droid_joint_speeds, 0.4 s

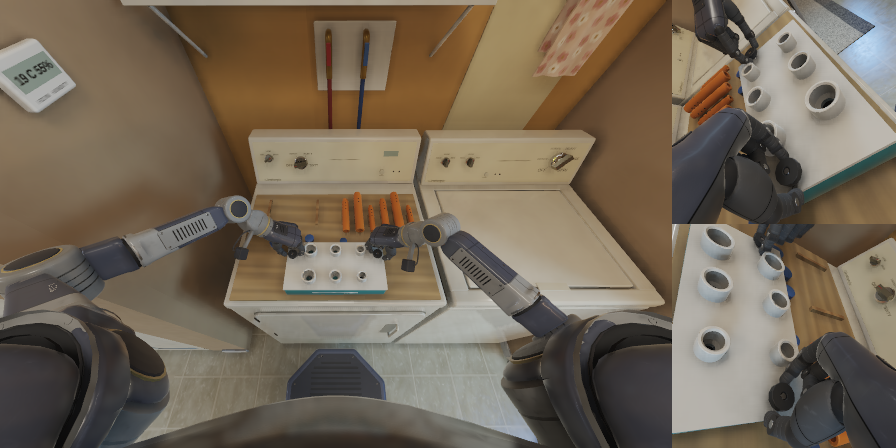R joints 67 45 -98 98 62 -57 -30, 432 -133 993, -1 -1 -100, 51 86 -1, 19, tips 15 25 124, 15 71 125, 7 45 63, -11 43 56, -22 42 51. L joints 53 67 -108 85 103 -52 -67, 435 139 992, 0 1 -100, -4 100 1, 19, tips 14 -23 124, 15 -72 126, 7 -43 68, -9 -40 59, -22 -41 52. Torso joints 777. Base. Head 0 55. Camera 106 0 1627, 57 0 -82, 0 -100 0

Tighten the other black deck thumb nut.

[-0.61, 0.33, 0.28, -0.65, 1.02, -0.58, -1.66, 0.80, 0.000, -0.005, 0.000, 0.000, 0.000, 0.000, 0.000, -0.001, 0.010, -0.001, -0.001, 0.005, 0.000, 0.000, 0.000, 0.39, -0.20, -0.19, 0.59, -1.63, 0.49, 2.32, 0.79, 0.000, 0.000, 0.000, 0.001, 0.000, -0.003, -0.002, 0.000, 0.010, 0.000, 0.000, 0.003, 0.003, 0.004, 0.011, 0.000, 0.000, 0.000, 0.000, 0.00, 0.00]
